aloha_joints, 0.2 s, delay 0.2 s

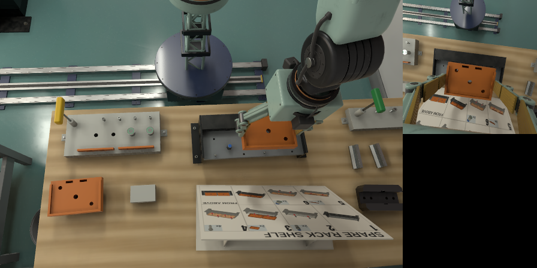R joints -11 42 110 -1 29 13, 746 133 196, -1 -1 -100, 1 100 -1, 145. Torso joints 310. Base. Camera 977 -108 871, -32 8 -94, 7 100 6
[-0.190, 0.738, 1.913, -0.026, 0.501, 0.227, 0.83, 0.310, 0.000, 0.000, 0.000]

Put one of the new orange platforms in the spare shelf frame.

[-0.266, 0.821, 1.875, 0.005, 0.451, 0.261, 0.74, 0.310, 0.000, 0.000, 0.000]
